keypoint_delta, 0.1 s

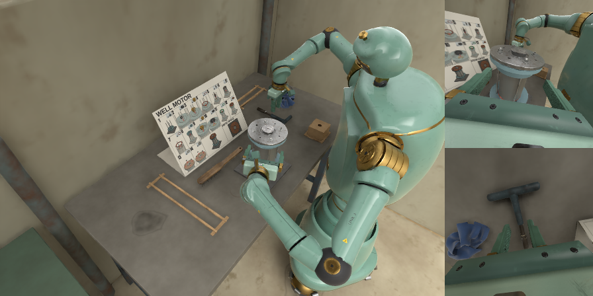R 257 884 1178, 0 100 0, -66 0 -75, 36. L 146 752 738, 27 14 95, 96 0 -27, 108. Base. Camera 952, -1 70 71, 100 1 0

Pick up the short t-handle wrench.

R497516504499501499500500498 L500500500 B500500500
